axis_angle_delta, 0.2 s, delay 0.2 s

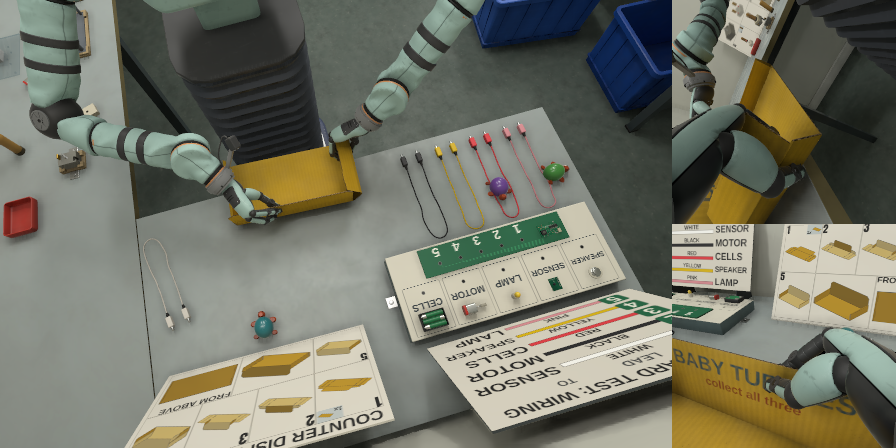R 472 -16 74, 8 71 -70, 100 -8 4, 0, tips 17 36 103, 18 44 106, 4 42 105. L 361 163 22, 25 -15 -96, 7 99 -14, 0, tips 14 -26 103, 17 -35 101, 4 -35 99. Base. Camera 816 72 853, -33 4 -94, 27 96 -6

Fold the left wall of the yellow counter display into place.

right position: 0.0 0.1 -0.7; rotation: -0.53 0.83 -0.16 0.6; gripper: 0.0; thumb: 0.2 3.5 -2.4; index: -0.3 -2.9 -1.8; middle: 0.0 -1.4 -0.8
left position: 0.1 0.3 -0.1; rotation: -1.00 0.05 -0.05 5.6; thumb: 0.2 -3.5 -1.9; index: -0.1 1.4 -1.0; middle: 0.0 0.2 -0.1
base: 0.0 0.0 0.0
